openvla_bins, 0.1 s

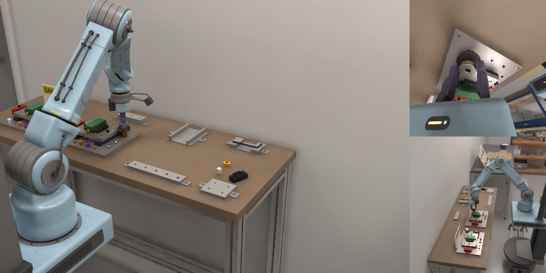R -276 -40 1639, 1 90 44, 21 42 -88, 34. Base. Camera 743, 0 -90 -43

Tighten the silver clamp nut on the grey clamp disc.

130 127 130 128 92 110 121 128 128 128
